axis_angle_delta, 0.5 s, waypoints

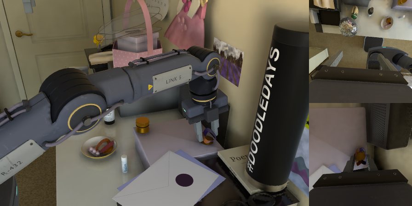R 703 -16 103, 20 6 -98, 98 0 20, 36. L 281 348 410, 0 0 -100, 0 -100 0, 110. Camera 369 -568 539, 27 84 -48, 95 -31 0

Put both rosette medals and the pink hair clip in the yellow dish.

right position: -1.4 0.4 5.7; rotation: 0.16 -0.94 0.30 0.1; gripper: 2.7
left position: 0.0 0.0 0.0; rotation: 0.65 -0.76 0.01 0.1
